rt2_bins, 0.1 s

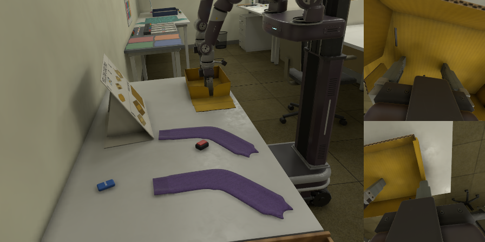R 468 -163 88, 0 -3 -100, 0 -100 3, 0. L 470 44 15, 1 0 -100, 0 -100 0, 94. Base. Camera 673 1447 556, -3 -89 -45, -99 8 -8

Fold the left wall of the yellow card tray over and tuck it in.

0 128 128 128 128 128 128 255 128 128 128 128 128 128 0 128 128 128
